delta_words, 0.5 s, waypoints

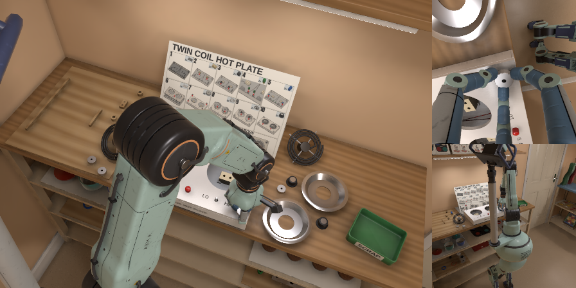R 117 953 481, 0 100 0, -91 0 -42, 21, tips 0 -19 146, 16 9 146, -17 9 146. Base. Camera 1030, 4 80 60, 100 -5 0

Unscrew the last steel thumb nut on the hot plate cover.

R up 1 cw 6 open 5t500496501i503502500m497502500
